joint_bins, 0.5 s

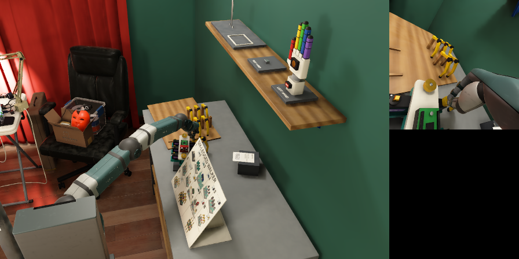R joints 51 71 32 34 0, 590 -627 116, 7 -8 -99, 63 -77 10, 0, tips 13 42 123, 19 50 125, 6 45 63. Torso joints 601. Base. Camera -881 -217 1258, 78 -22 -58, -27 -96 0

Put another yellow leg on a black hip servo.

128 120 119 145 128 37 127 108 132 125 150 132 128 129 134 129 128 128 128
